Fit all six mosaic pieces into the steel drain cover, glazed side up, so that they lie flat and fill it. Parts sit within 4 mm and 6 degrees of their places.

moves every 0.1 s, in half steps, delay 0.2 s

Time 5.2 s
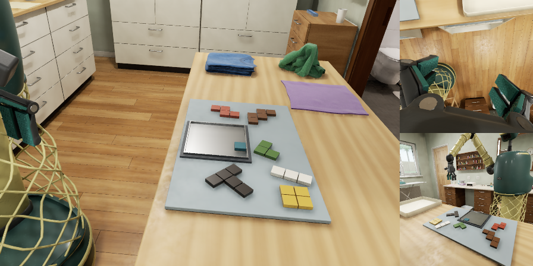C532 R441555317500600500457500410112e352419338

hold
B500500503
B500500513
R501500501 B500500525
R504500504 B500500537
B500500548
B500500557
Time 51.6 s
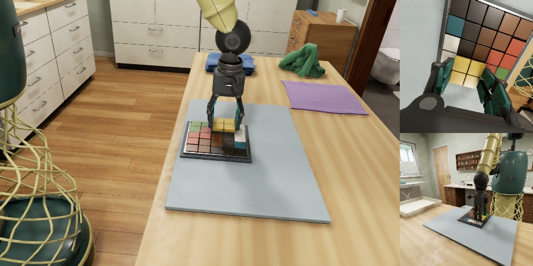C532 R522603437500600500400500506061e451449442

R500498503
R499502504500498500500
R497510503
R497514500
hold
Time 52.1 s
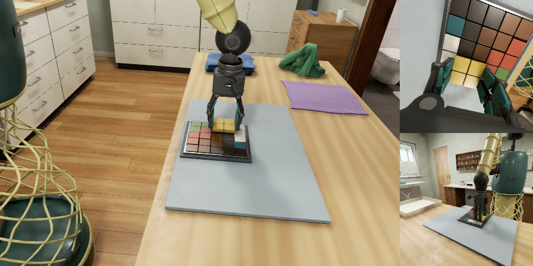C532 R522605437500600500400500505061e452449442

hold
hold
hold
R499500501500500500514
R499500501500500500505
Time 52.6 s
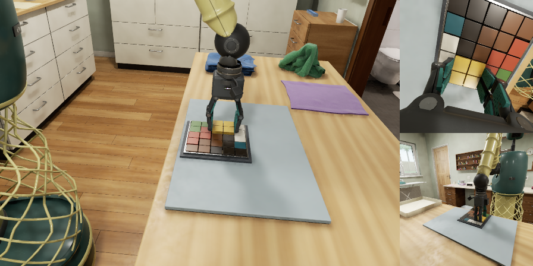C532 R522606437500600500400500505061e452450442

hold
hold
R500498500
R501488499
R499474499
R496454501
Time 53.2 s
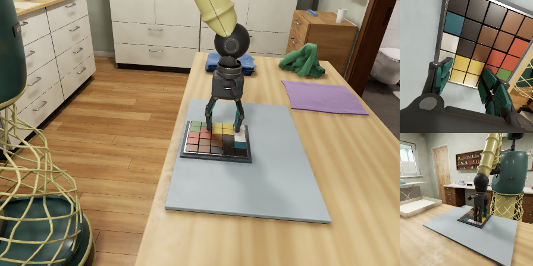C532 R522605437500600500400500505066e452449442

R492438506500500500540
R479428513500500500540
R465426521500500500540e443444508
R452430528500500500528
R445440530
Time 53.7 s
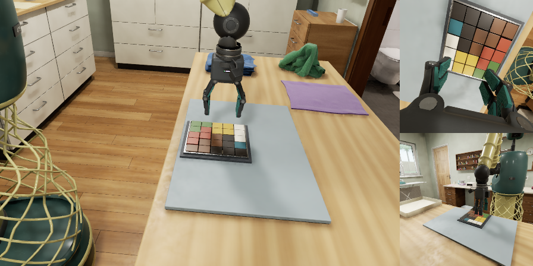C532 R518590439500600500400500505096e440437443

R448456530
R458470525
R477486514
R493496504
hold
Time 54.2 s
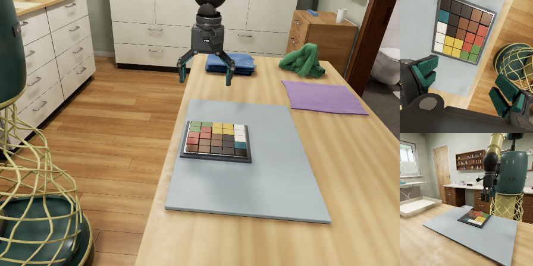C532 R506577446501600500400501505112e427428448

hold
hold
hold
hold
hold
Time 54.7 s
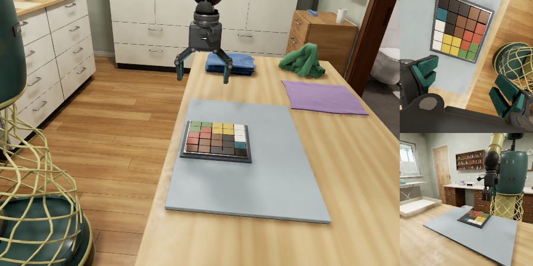C532 R505577447500600500400500505112e427428447

hold
hold
hold
hold
hold
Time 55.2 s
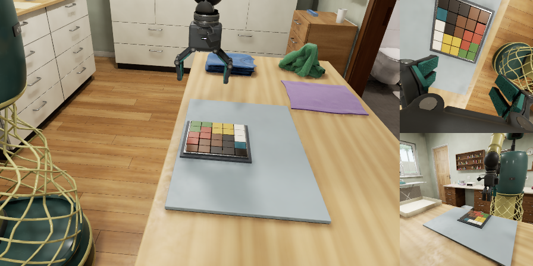C532 R505577447500600500400500505112e427428447

hold
hold
hold
hold
hold
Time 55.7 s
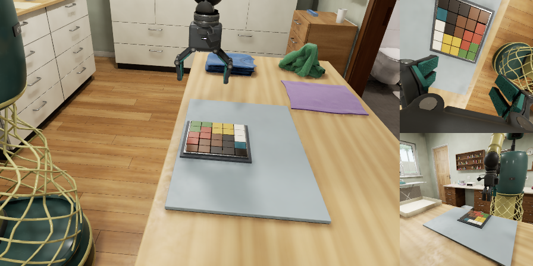C532 R505577447500600500400500505112e427428447

done
